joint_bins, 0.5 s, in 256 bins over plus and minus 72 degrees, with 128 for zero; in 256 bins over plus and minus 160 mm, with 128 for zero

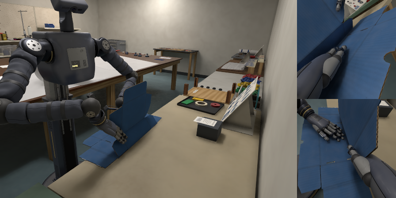R joints 40 46 -52 100 83 -75 -9, 435 -159 871, -43 1 -90, 51 83 -23, 27, tips 52 105 75, 26 139 101, 4 154 102, -17 142 101, -39 122 87. L joints 20 48 -77 113 -26 -33 73, 384 73 754, 26 -23 -94, -77 54 -34, 30, tips 55 -104 75, 28 -143 97, 5 -154 101, -17 -145 97, -40 -123 85. Torso joints 732. Base. Camera 1001 -724 1347, -48 81 -34, 86 52 3

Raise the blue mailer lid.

128 124 138 101 144 134 82 32 128 129 128 128 131 125 128 128 128 128 128 128 127 129 127 129 127 127 128 128 127 128 38 128 128 128 126 127 129 127 128 127 127 128 127 128 128 128 128 128 128 128
